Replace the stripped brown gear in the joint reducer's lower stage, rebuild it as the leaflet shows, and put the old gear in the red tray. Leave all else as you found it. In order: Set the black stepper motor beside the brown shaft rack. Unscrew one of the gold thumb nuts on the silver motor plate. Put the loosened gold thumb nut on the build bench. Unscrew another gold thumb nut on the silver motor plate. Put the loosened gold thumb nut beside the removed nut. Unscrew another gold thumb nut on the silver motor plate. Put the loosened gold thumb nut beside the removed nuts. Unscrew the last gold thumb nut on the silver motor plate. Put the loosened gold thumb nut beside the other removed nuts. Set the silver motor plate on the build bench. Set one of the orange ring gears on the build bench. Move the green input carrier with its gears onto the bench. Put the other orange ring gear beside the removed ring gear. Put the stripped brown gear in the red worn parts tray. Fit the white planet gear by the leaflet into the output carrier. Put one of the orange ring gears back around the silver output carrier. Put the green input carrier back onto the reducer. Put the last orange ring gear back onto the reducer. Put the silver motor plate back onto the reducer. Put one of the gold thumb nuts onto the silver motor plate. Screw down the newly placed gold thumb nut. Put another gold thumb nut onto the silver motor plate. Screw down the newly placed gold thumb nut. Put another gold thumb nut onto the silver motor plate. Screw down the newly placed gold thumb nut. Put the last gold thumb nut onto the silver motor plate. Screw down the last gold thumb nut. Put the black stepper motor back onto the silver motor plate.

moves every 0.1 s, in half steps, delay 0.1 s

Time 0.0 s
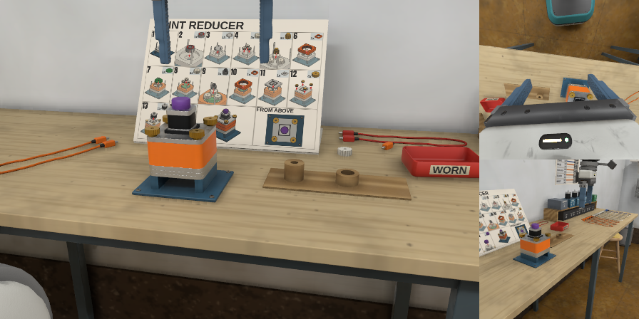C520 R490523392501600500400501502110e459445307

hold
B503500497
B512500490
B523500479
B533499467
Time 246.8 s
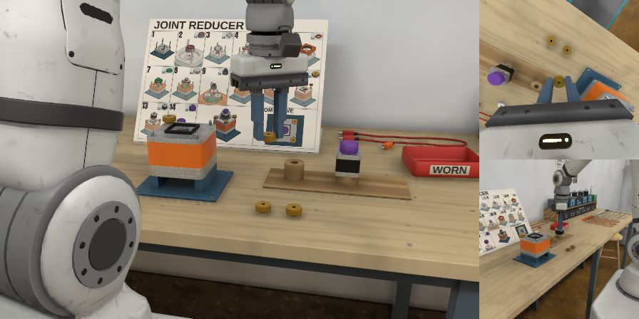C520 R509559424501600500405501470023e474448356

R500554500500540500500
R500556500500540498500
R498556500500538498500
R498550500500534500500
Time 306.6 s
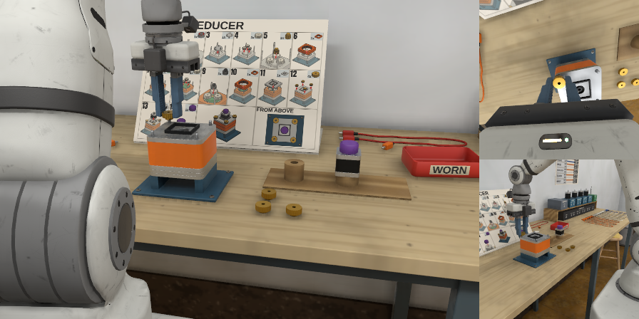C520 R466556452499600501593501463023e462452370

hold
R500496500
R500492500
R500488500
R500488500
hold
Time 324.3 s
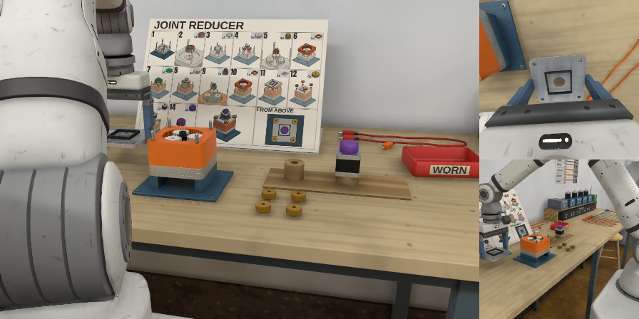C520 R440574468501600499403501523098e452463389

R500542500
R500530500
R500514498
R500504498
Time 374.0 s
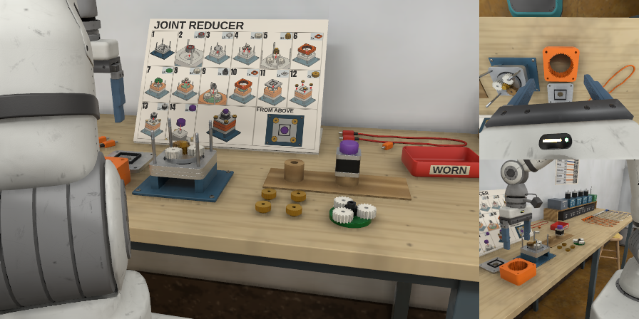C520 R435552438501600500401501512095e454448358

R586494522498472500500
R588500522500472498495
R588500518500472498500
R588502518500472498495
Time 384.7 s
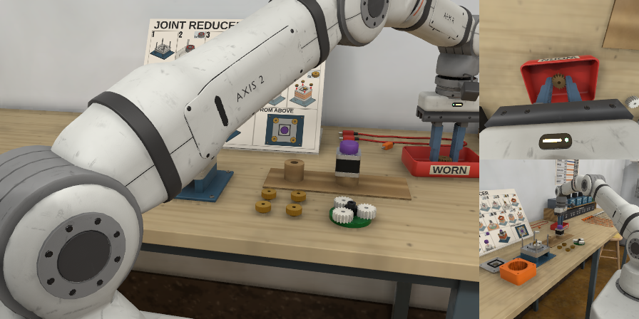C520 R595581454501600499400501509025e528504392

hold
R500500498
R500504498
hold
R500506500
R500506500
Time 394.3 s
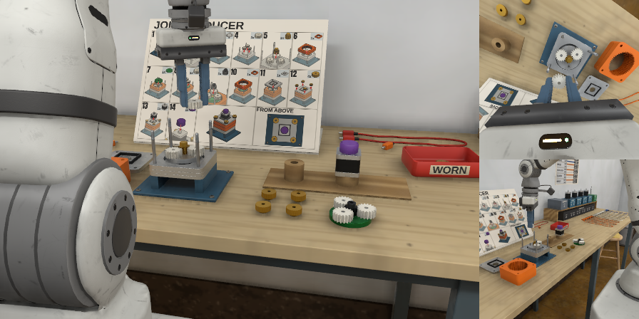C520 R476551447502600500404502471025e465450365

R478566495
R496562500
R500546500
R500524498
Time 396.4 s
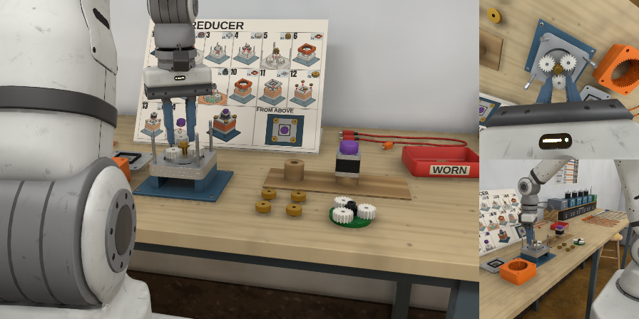C520 R471566445501600500404501471025e464452370

R500504500
R500504500
hold
R500502498
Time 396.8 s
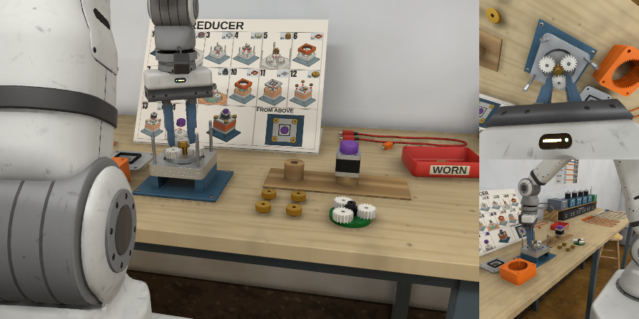C520 R471567445501600500404501471025e464453370

R500504500
R500504500
R500504500
hold
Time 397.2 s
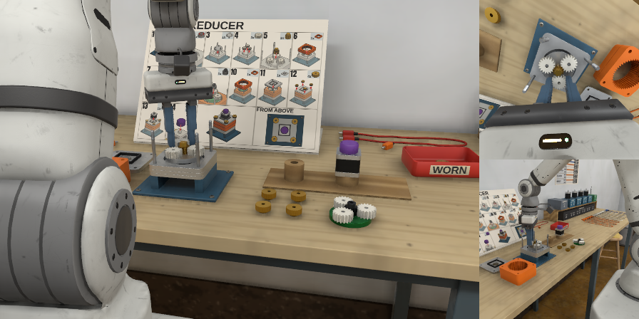C520 R471568445501600500404501471025e464453371

R502504498
hold
hold
R500502500
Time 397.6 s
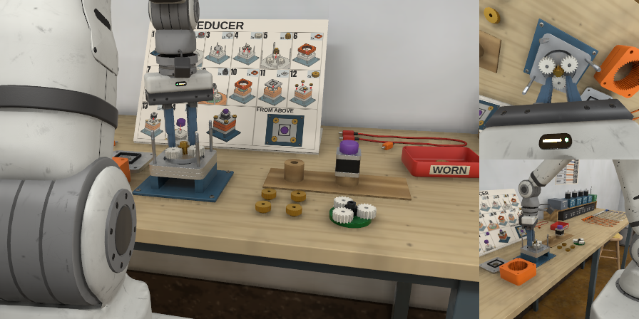C520 R472569445501600500404501471025e464453371

R500504500
R500504500
R500500500
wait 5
R500500500500500500515
hold
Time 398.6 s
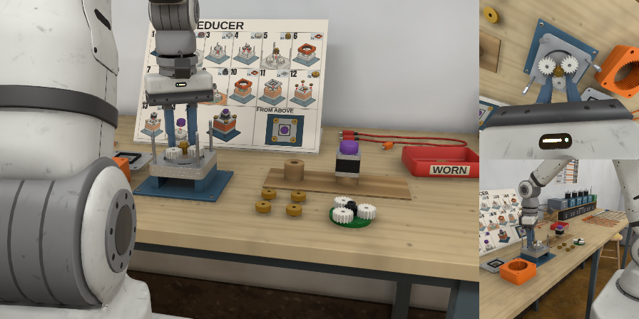C520 R472569445501600500404501471025e464453371

hold
hold
hold
hold
R500486500
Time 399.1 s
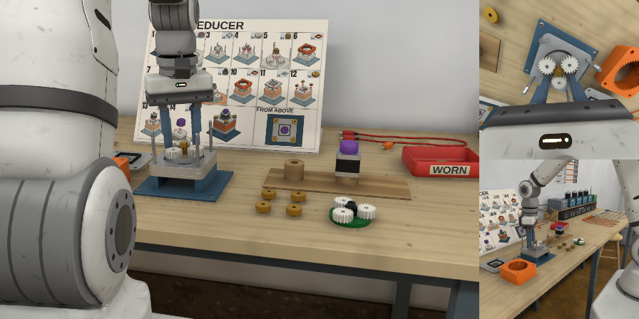C520 R472569445501600500404501471040e464453371

R500472500
R500456498
R500450498
R500452498
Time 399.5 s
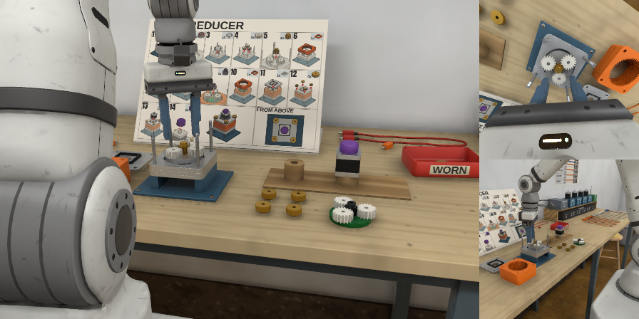C520 R472563445501600500404501471040e464452368

R500462500
R500480500
R500492500
hold
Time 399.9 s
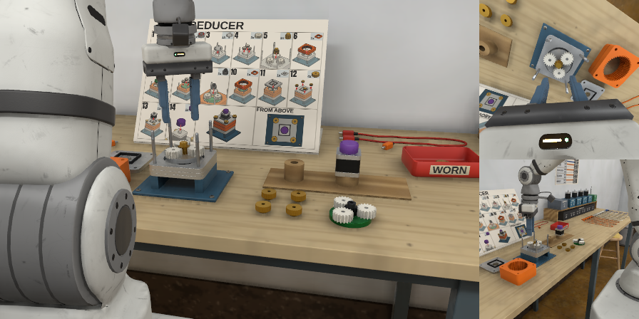C520 R472556445501600500404501471040e464450365

hold
R500484500500500500540
R494470501500502500540
R474462495500510500540
R453468488500518500540
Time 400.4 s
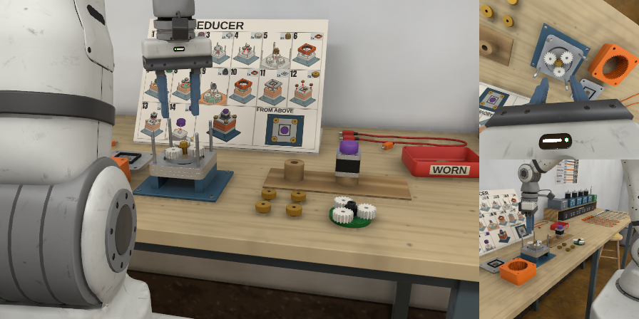C520 R471553445501600500404501472046e464450363

R431482484500526500540
R419494483500532500540
R412504482500536500537
R410504481500538502500
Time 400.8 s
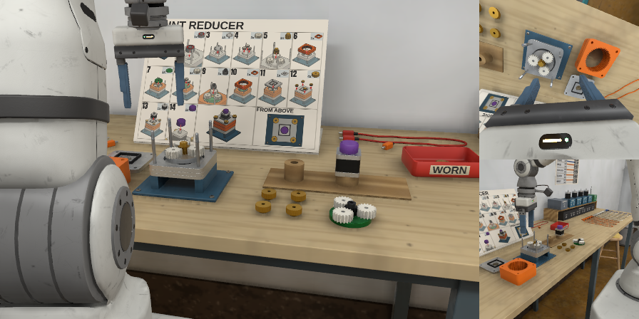C520 R459549442502600500401502488082e460448359

R408504481500536502500
R412510482500534502500
R427530485500528500500
R447552490500522502500
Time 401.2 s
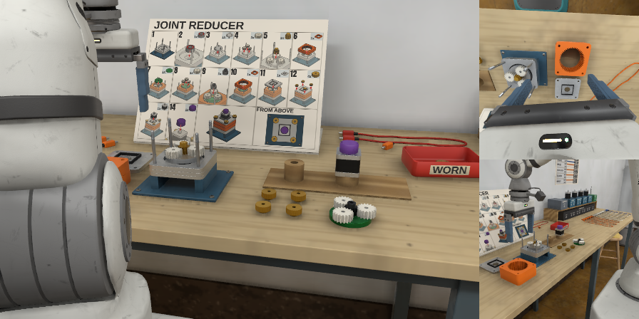C520 R440550439501600500401502514110e455448357

R471568493500512502500
R491572495
R500560498
R502544500
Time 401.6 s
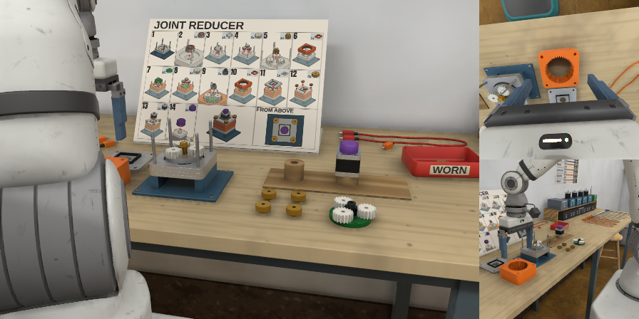C520 R433563437501600499403501524110e452450362

R500524500
hold
hold
hold
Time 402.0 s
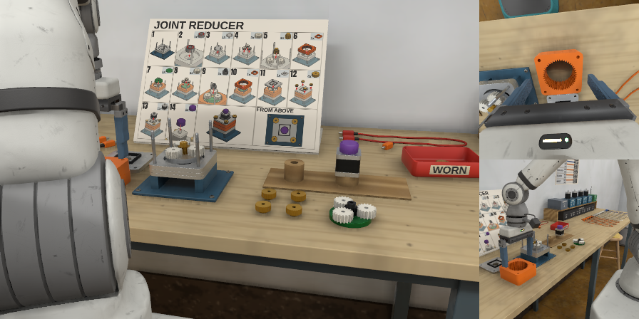C520 R433569437501600499403501524110e451451366

hold
R500512500
R500524500
R500532500
R498532500
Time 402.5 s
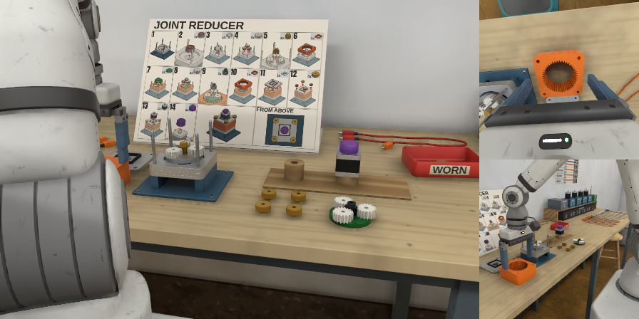C520 R433572437501600500403501524110e451452367

R498532500
R498528500
R500518500
hold
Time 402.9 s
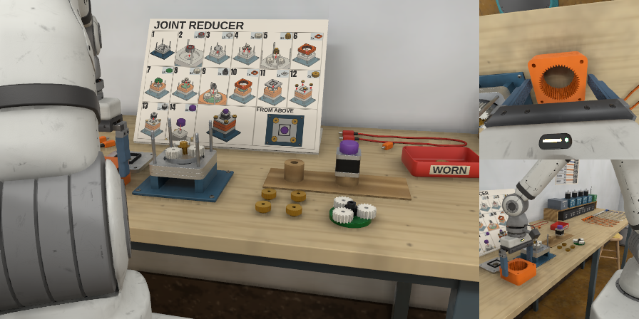C520 R433578437501600499403501524110e450454371

hold
hold
R500500500500500500495
hold
hold
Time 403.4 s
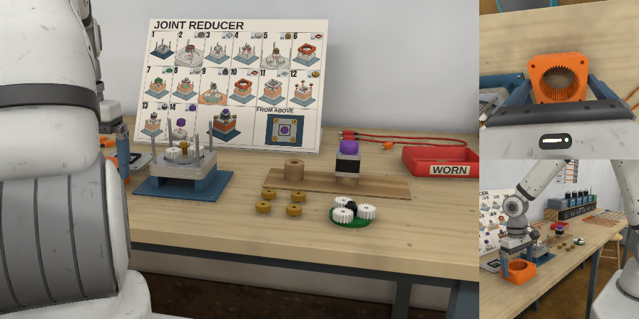C520 R433579437501600499403501524106e450454372

R500498500500500500495
hold
R500500500500500500495
R500500500
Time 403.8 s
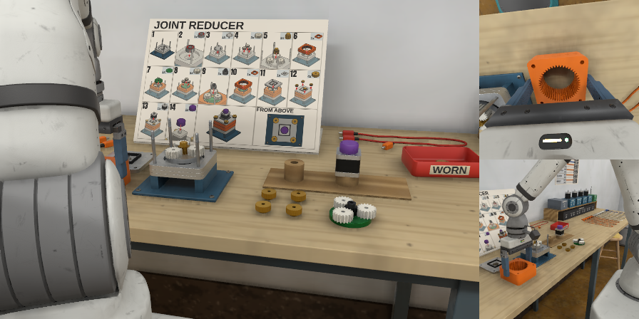C520 R433578437501600499403501524098e450454372

R500500500500500500495
hold
R500500500500500500495
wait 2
R500490500
R500476500
R498458502
R498446500
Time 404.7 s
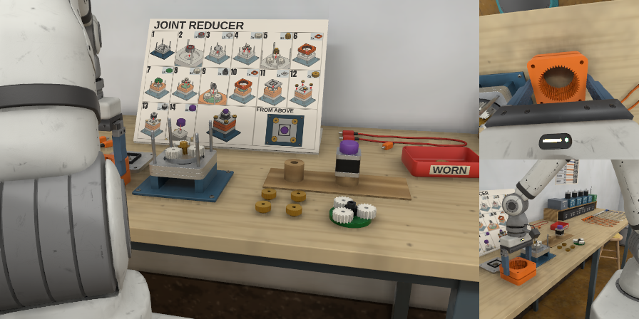C520 R433576437501600499403501524097e450453371

R500436502
R500426502
R500422500
R502422498
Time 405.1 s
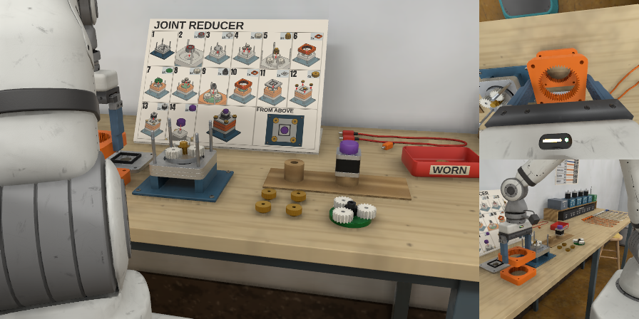C520 R433564437501600500403501524097e452450364

R518432498
R538444502
R560468503
R572488506
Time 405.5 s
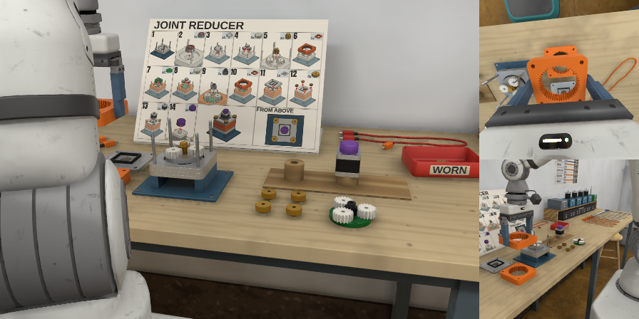C520 R436550437501600500403501524097e455448356

R580498505
R580498505
R580496505
R580496505
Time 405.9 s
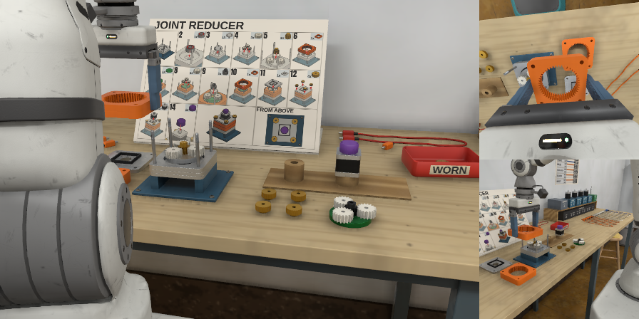C520 R452548438500600499403501524097e458447355

R578500507
R574504505
R560514503
R544524501
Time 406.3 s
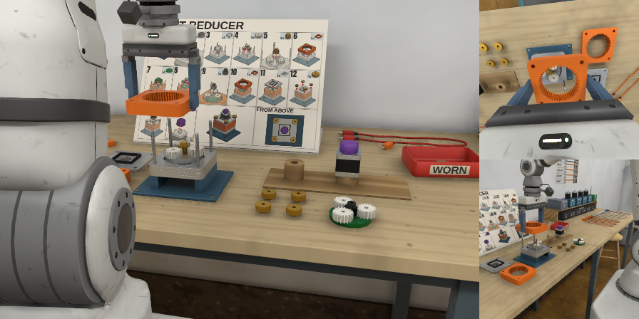C520 R467548440500600499403501524097e462448356

R522528501
R506526501
R498514500
R498506498
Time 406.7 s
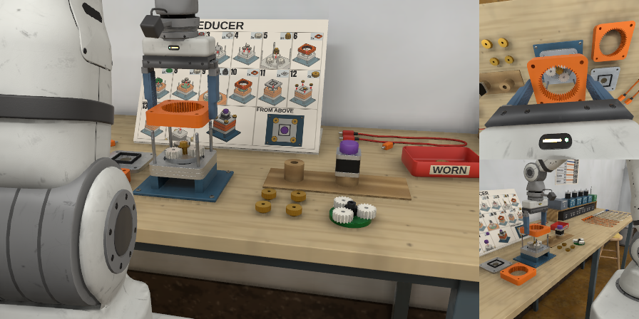C520 R473554440501600499403501524097e464449359

hold
hold
hold
R500500502500498500500
hold
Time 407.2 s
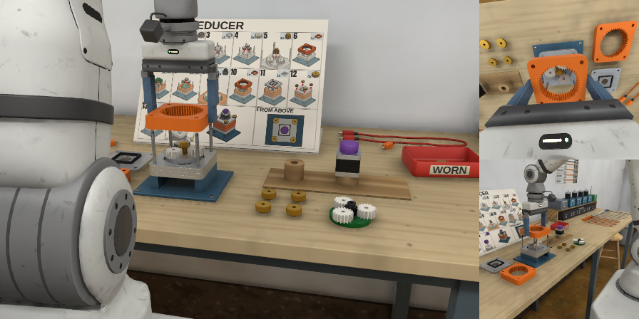C520 R473555440501600499403501524097e464449359

R500502502
hold
R500502500
R500504500
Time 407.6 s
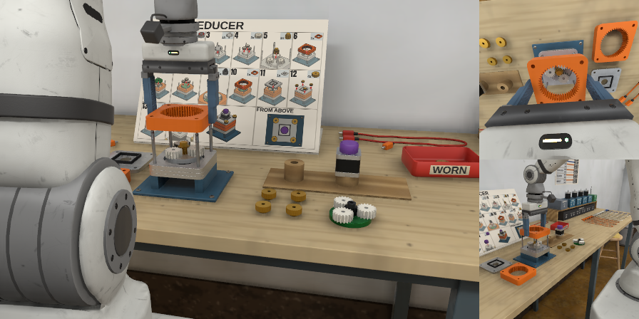C520 R473555440501600499403501523097e464449360

R500506500
R500504500
R500504500
hold
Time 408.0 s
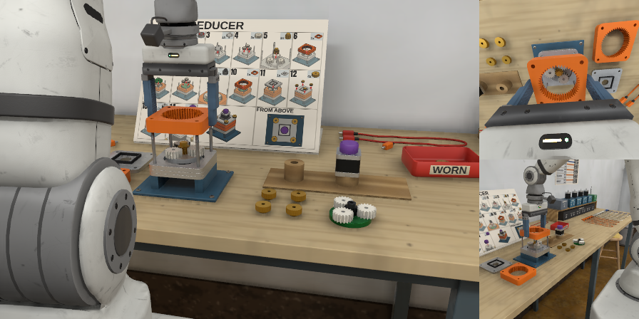C520 R473556440501600499403501523097e464449361

R500506502
R500506502
R500504502
R500502502
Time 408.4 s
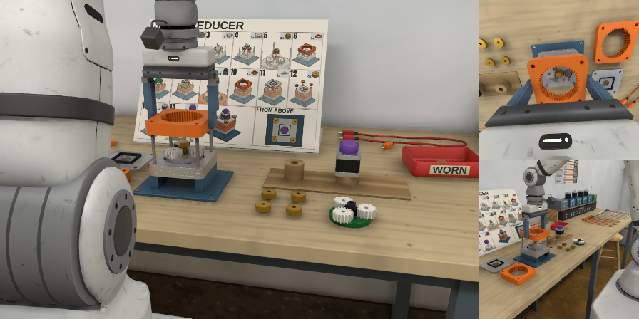C520 R473557440501600499403501523097e464449361

R500504500
R500504500
R500504500
R500502500
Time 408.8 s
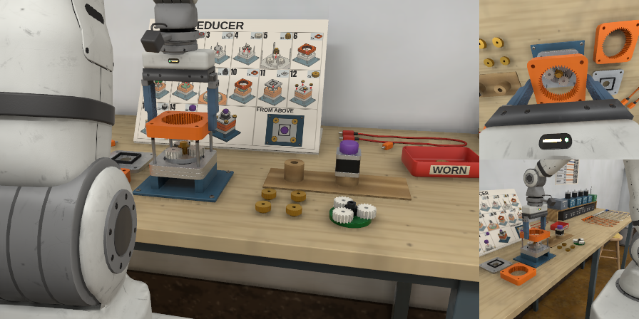C520 R473558440501600499403501523097e464449362

hold
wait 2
R502502500
R502506500
R502510500
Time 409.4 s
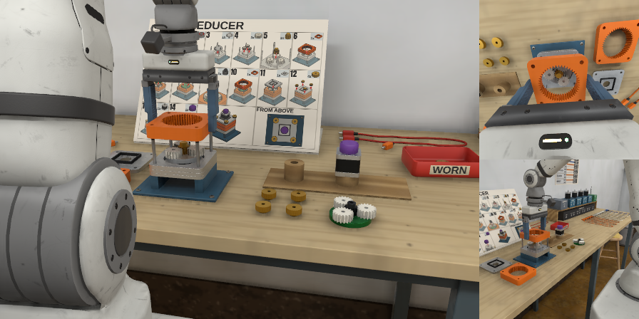C520 R473559440501600499403501523097e464449362

R500512500
R502512500
R502512500
R500512500
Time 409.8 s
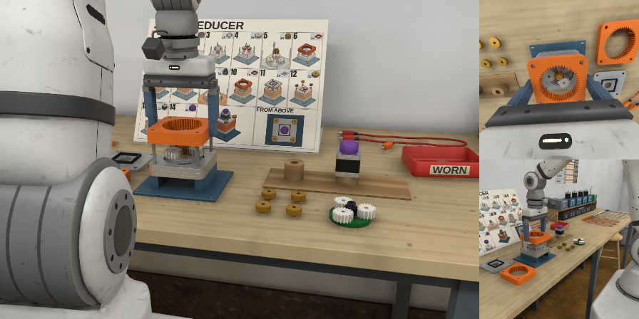C520 R473561440501600499403501523097e464450363

R500512500
R500512500
R500510500
R500510500
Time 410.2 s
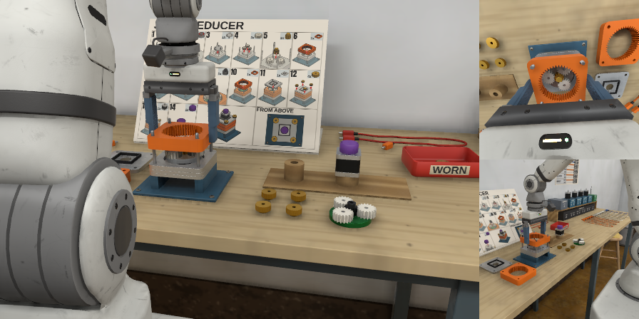C520 R473564440501600499403501523097e464450364

R500506500
R500506500
R500504500
R500506500
